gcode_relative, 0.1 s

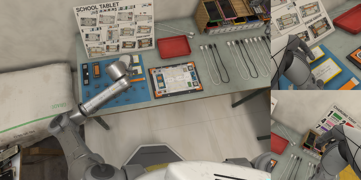R 592 -324 466, 0 0 -100, 100 0 0, 104, tips 9 -10 133, 25 112 135, 7 113 135, -11 113 131. L 644 132 48, 1 -26 -97, -100 9 -3, 34, tips 14 -16 125, 16 -86 126, 7 -47 80, -11 -43 71. Base. Camera 159 132 956, 36 -1 -93, -6 -100 -1

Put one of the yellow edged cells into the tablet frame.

T2 G91 G1 X0.6 Y2.9 Z-1.7 A0.1 B0.1 C3.7 S34.4
